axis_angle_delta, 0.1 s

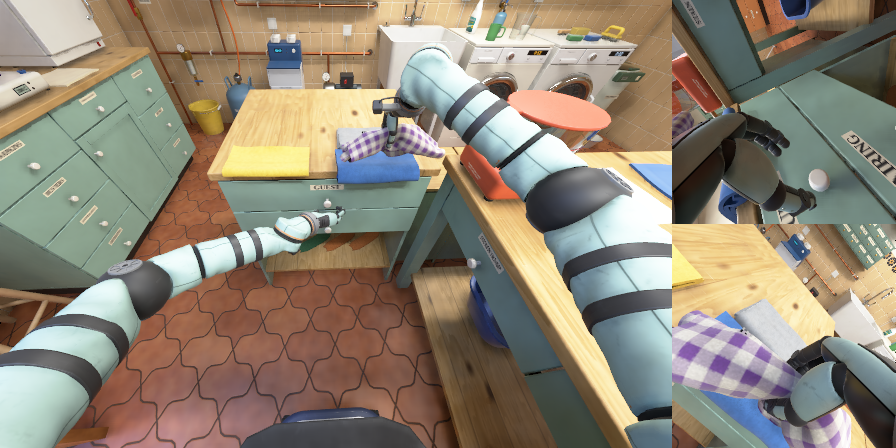R 749 -169 938, 0 0 -100, 100 0 0, 14, tips 12 26 104, 18 53 105, 4 54 105. L 709 -9 721, 90 0 -43, 0 100 -1, 53, tips 12 -7 105, 18 -72 105, 3 -72 105. Base. Head -3 34. Camera 222 -5 1241, 64 -4 -77, -5 -100 1

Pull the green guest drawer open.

right position: 0.0 0.0 0.0; gripper: 0.0; thumb: 0.2 1.3 -0.4; index: -0.1 -0.8 -0.3; middle: 0.0 -0.3 -0.1
left position: 2.4 0.0 -0.9; gripper: 5.4; index: 0.0 0.1 0.0; middle: 0.0 0.0 0.0
base: 0.0 0.0 0.0
head: 0.0 0.1
